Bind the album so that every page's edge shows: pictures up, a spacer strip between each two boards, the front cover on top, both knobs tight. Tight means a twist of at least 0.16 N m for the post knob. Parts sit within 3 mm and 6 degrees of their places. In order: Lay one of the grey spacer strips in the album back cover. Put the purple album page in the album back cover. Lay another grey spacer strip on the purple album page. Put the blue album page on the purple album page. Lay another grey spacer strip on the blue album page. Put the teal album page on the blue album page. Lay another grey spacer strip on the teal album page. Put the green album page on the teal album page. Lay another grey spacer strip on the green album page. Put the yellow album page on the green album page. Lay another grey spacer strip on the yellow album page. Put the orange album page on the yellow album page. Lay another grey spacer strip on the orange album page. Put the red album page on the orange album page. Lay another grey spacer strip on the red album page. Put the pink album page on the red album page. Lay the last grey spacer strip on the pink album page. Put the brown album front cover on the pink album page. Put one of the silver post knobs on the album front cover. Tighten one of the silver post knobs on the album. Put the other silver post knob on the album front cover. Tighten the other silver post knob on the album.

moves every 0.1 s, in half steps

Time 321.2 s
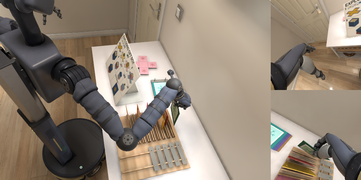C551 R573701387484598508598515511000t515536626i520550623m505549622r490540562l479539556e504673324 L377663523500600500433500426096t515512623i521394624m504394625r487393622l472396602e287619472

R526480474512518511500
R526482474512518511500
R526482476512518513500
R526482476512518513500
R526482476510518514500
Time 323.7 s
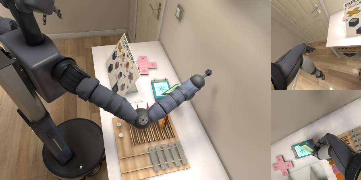C551 R581699416464558573550578463000t514534626i519549622m504548621r490540562l479539556e519674349 L377663523500600500433500426096t515512623i521394624m504394625r487393622l472396602e287619472

R487516560509518516500
R489520560509518516500
R489518560509516516500
R489516560509516516500
R488516558509518516500
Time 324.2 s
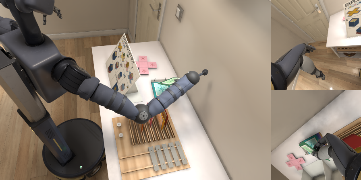C551 R578704432468546583532587464000t514534626i519549622m504548621r490540562l479539556e519680359 L377663523500600500433500426096t515512623i521394624m504394625r487393622l472396602e287619472

R487516554509518516500
R483520542509518516500
R482524532508516514500e489520505
R480530518508514512500
R479534506508514512500
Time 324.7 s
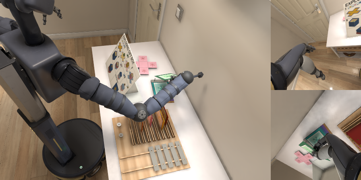C551 R574709443476536590514593467000t514534626i519549622m504548621r490540562l479539556e517686363 L377663523500600500433500426096t515512623i521394624m504394625r487393622l472396602e287619472

R476540497508514512500
R475542493508514512500
R476542490507514510500
R478538490507512508500
R483528491504508507500
